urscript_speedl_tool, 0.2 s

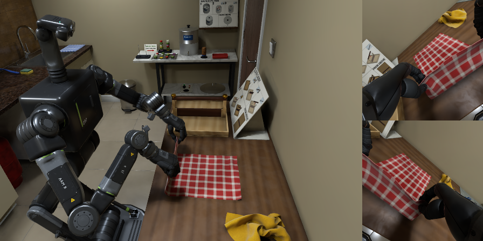R -78 722 736, 0 100 4, 100 0 -2, 0, tips 15 44 122, 23 54 126, 6 54 123, -10 42 56, -22 42 51. L -52 723 960, -1 100 -5, -97 0 23, 0, tips 16 -45 123, 23 -57 125, 6 -58 124, -10 -43 57, -21 -42 52. Base. Camera 833, -2 54 84, 100 4 0

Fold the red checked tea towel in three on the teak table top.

speedl(in_tool([0.007, -0.039, 0.001, 0.00, 0.00, 0.00]), a=5) # right
rq_move(255) # right
set_thumb([0.000, 0.000, 0.000]) # right
set_index([0.000, 0.000, 0.000]) # right
set_middle([0.000, 0.000, 0.000]) # right
set_ring([0.000, 0.000, 0.000]) # right
set_little([0.000, 0.000, 0.000]) # right
speedl(in_tool([0.003, 0.037, 0.001, 0.00, 0.00, 0.00]), a=5) # left
rq_move(255) # left
set_thumb([0.000, 0.000, 0.000]) # left
set_index([0.000, 0.000, 0.000]) # left
set_middle([0.000, 0.000, 0.000]) # left
set_ring([0.000, 0.000, 0.000]) # left
set_little([0.000, 0.000, 0.000]) # left
set_base([0.037, -0.004, 0.00])
